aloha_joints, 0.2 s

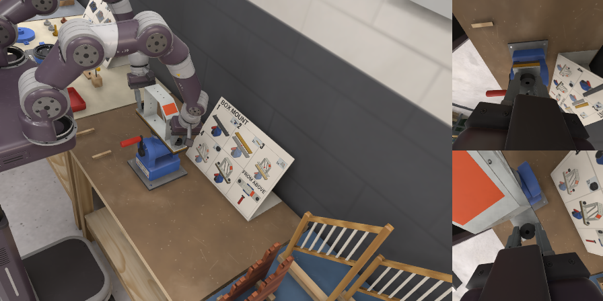R joints 14 38 33 83 33 35 -112, 461 -217 250, 1 31 -95, 94 -33 -10, 32. L joints -14 55 0 103 46 25 46, 461 18 251, -1 -31 -95, 96 -26 8, 30. Torso joints 972. Base. Camera -134 -985 1113, 55 50 -67, 77 -62 18
[-0.247, 0.952, -0.003, 1.805, 0.798, 0.435, 0.807, 0.32, 0.239, 0.655, 0.580, 1.448, 0.568, 0.603, -1.950, 0.34, 0.972, 0.000, 0.000, 0.000]

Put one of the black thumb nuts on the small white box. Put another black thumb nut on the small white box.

[-0.246, 0.936, 0.036, 1.779, 0.802, 0.438, 0.417, 0.25, 0.235, 0.691, 0.519, 1.477, 0.551, 0.609, -1.442, 0.27, 0.972, 0.000, 0.000, 0.000]
